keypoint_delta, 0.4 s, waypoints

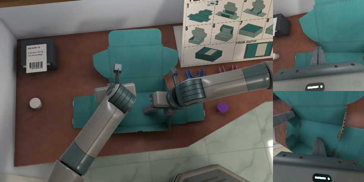R 42 1055 291, -50 87 1, 86 50 9, 0. L -95 1010 368, -19 86 46, 97 11 20, 2. Base. Camera 1072, 0 94 33, 100 0 0

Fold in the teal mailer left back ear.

R499509500502501500502501499 L507546430487423582496427582 B500500500
